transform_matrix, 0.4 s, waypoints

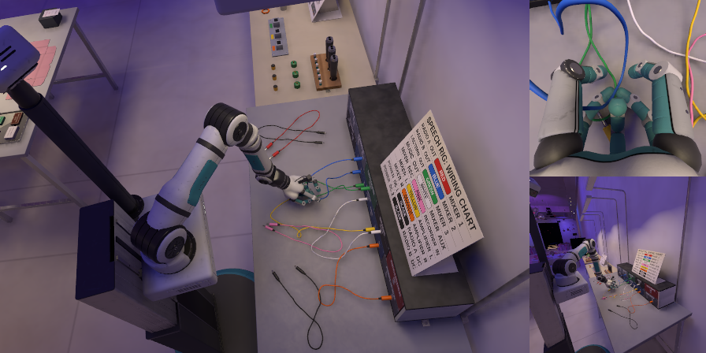R 557 237 884, 64 -21 -74, -76 -34 -56, 27, tips 0 -38 147, 37 -12 146, 4 3 140, 12 -17 93, -10 -5 144. Base. Camera 360 -472 2225, 2 54 -84, 96 -23 -13
matrix: 0.135 -0.757 0.639 0.557 -0.917 -0.340 -0.209 0.237 0.376 -0.558 -0.740 0.884; gripper: 0.027; thumb: 0.000 -0.038 0.147; index: 0.037 -0.012 0.146; middle: 0.004 0.003 0.140; ring: 0.012 -0.017 0.093; little: -0.010 -0.005 0.144
base: 0.000 0.000 0.000

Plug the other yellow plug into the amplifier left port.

matrix: 0.161 -0.755 0.636 0.566 -0.904 -0.371 -0.211 0.236 0.395 -0.541 -0.742 0.876; gripper: 0.028; thumb: 0.000 -0.039 0.147; middle: -0.003 -0.004 0.133; little: -0.006 -0.002 0.141
